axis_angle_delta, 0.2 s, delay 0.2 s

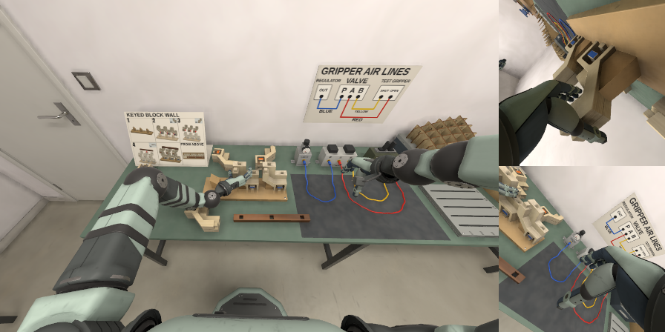R 447 -301 314, 0 0 -100, 100 -1 0, 77, tips 12 -7 104, 18 81 107, 3 85 105, -10 85 102. L 632 59 125, 99 0 -15, 0 100 -1, 81, tips 12 7 104, 18 -89 104, 3 -89 105, -11 -90 102. Base. Camera 133 1 726, 66 2 -75, 2 -100 0

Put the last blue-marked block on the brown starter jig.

right position: 0.0 0.0 0.0; thumb: 0.0 0.0 0.1; index: 0.0 0.4 -0.1; middle: 0.0 -0.1 0.0; ring: 0.0 0.1 -0.1
left position: -2.7 -0.2 2.3; rotation: -0.02 1.00 0.00 6.3; gripper: 8.0; thumb: 0.0 0.0 0.0; index: 0.0 0.3 0.1; middle: 0.0 0.4 0.0; ring: 0.0 0.3 0.0
base: 0.0 0.0 0.0
